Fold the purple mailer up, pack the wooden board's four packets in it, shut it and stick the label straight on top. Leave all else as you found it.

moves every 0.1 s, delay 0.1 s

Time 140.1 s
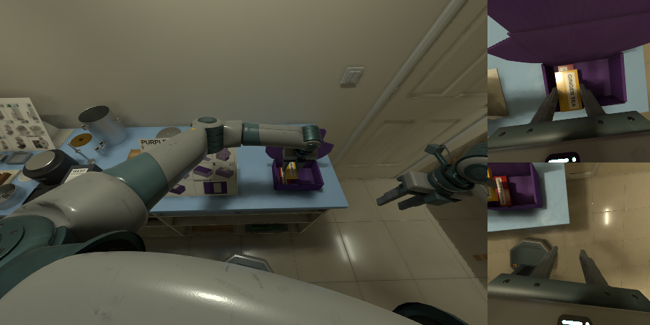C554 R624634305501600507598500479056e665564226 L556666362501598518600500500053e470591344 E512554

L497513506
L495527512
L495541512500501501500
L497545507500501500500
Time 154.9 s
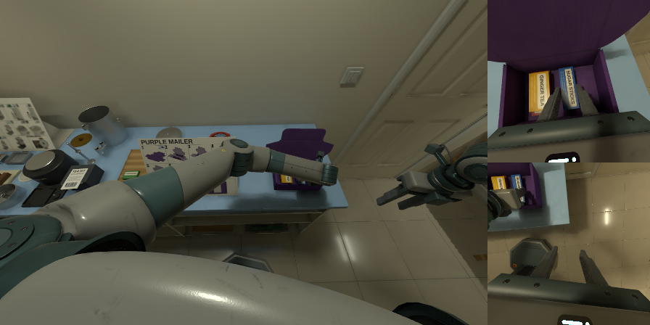C554 R624634305501600507598500479056e665564227 L574685363500587550600500500039e492601329 E512554

L499504499
hold
hold
hold
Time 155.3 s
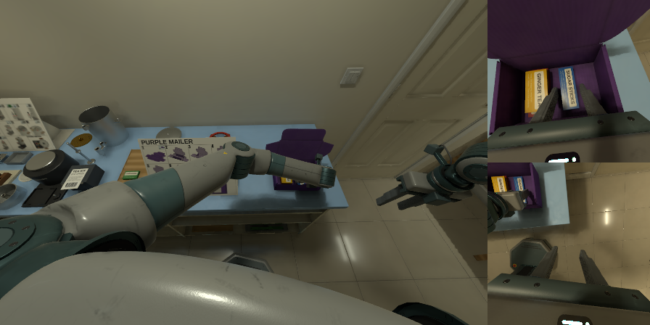C554 R624635305501600507598500479056e665564227 L574688363500587550600500500055e493602328 E512554

hold
L496476497
L493454495
L485437492e480473528
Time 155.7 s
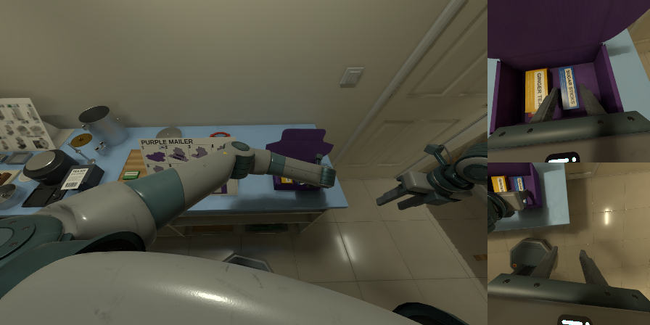C554 R624635305501600507598500479056e665564227 L573687362500587550600501500055e492602328 E512554

L474435489499500500500e473471531
L459439486495500500500e461472534
L447445484490500501500
L438454484487500501500
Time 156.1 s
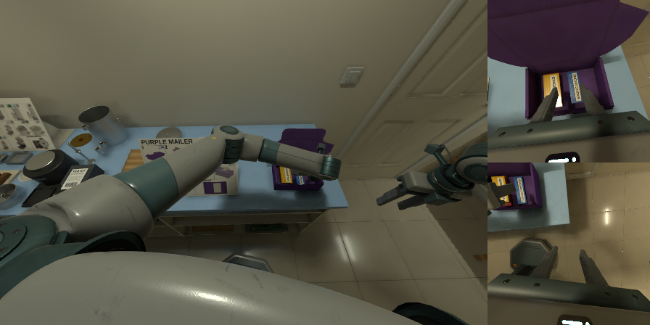C554 R624634305501600507598500479056e665564227 L567667359501587549600500499055e483593338 E512554

L433461483486500501500
L432467483485500501500e437488521
L432471482485500501500e438488517
L432472482485499501500e438489513
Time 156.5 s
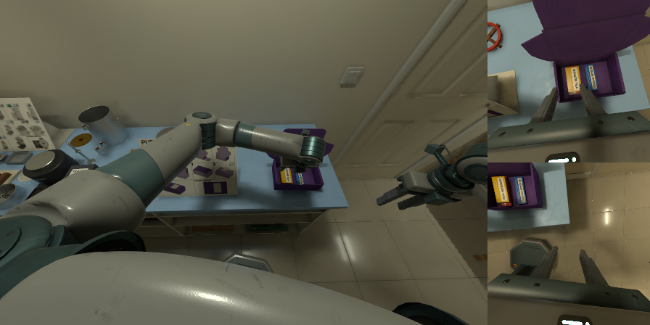C554 R624634305501600507598500479056e665564226 L547653354501593536600499499055e463588347 E512554

L431472482485499501500e436489510
L430472483485500501500e435489506
L428473485485500501504e432487503
L426476486485500501500
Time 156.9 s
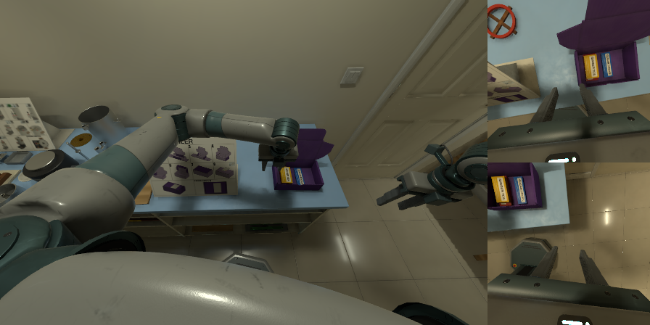C554 R625634305501600507598500479056e665564226 L526644349501598520600499499055e442584351 E512554

L424479487485500501500
L423482489488502501500
L423484491491504501500
L424488493495506501500
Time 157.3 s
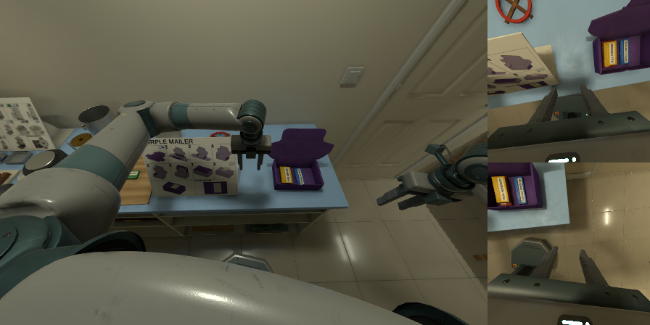C554 R625634305501600507598500479056e666564226 L503637345501600505600499498059e418581349 E512554

L425491495497508500500
L425495497499509500500
L424497498500509500505
L424497498500509500500
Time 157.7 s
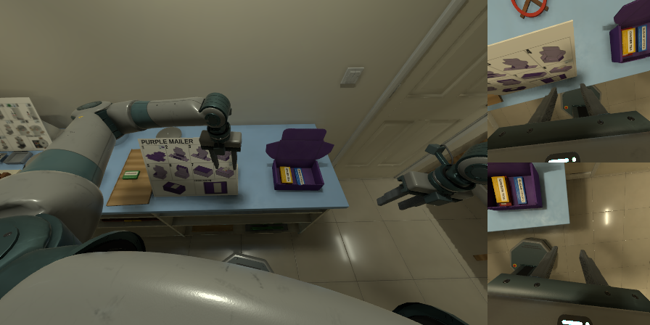C554 R625634305501600507598500479056e666564226 L479634343501600501600499490059e394577341 E512554

L424497498501509500500e429479452
L424498497501509500500e432477447
L425500497501509500500
L426501498500509499500
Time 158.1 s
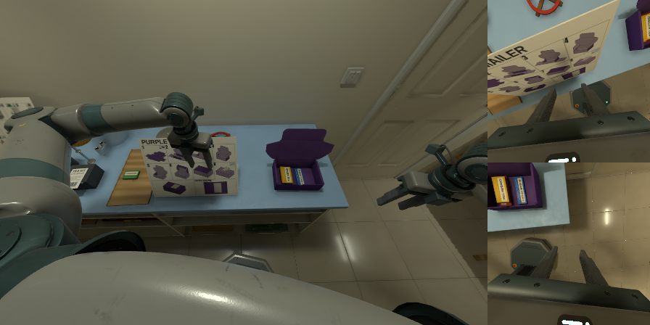C554 R625634305501600507598500479056e666564226 L455633343502600502598499480064e370571326 E512554

L426500500500509499500
L425500500501509500500
L424500500501509500505
L424502500501509500500
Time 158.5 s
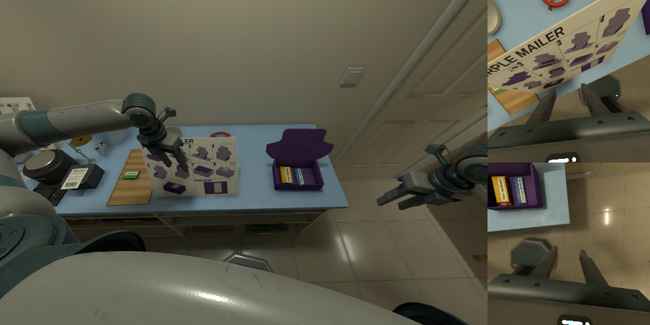C554 R625634305501600507598500479056e666564226 L431634343503600502595497470064e352563305 E512554

L424504502501509500500
L426509505501509500500
L428512508502511499500
L429516511502518499500
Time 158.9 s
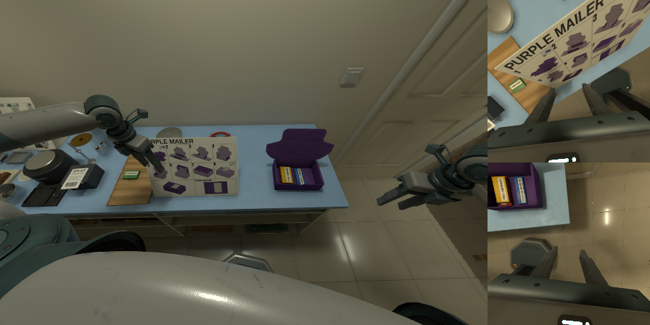C554 R625634305501600507598500479056e666564227 L407635344504600502592497460069e342555286 E512554

L430519514503527498500
L432524518504534498503
L434528521504537497500
L438531524504538497497
